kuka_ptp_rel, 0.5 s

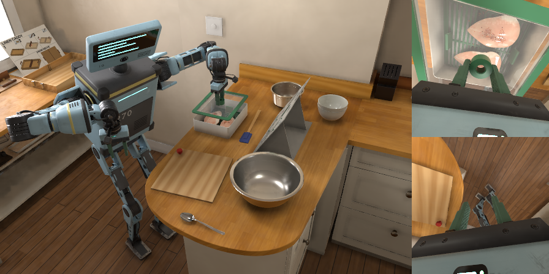R joints 150 58 -113 128 114 -87 100, 359 -248 193, 0 0 -100, -55 -83 0, 46. L joints 129 88 -97 130 -82 99 59, 330 402 137, 0 1 -100, 29 -96 -1, 41. Torso joints 457. Base. Camera 1464 -794 1107, -59 56 -59, 72 70 -6

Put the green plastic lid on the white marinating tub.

R: PTP_REL {A1 -0.03, A2 0.04, A3 -0.03, A4 -0.06, A5 -0.03, A6 -0.01, A7 -0.10}
L: PTP_REL {A1 -3.83, A2 -0.49, A3 -2.02, A4 1.12, A5 -4.12, A6 -4.21, A7 0.60}
L: GRIP(31.4)
